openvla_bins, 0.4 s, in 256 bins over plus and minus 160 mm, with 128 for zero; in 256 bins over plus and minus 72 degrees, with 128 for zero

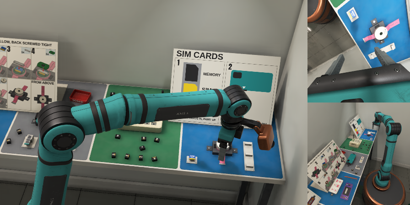R 254 158 1553, -2 73 69, 39 -63 68, 92. Camera 1312, 2 -72 -69

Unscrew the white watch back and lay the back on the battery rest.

128 126 131 129 130 131 209
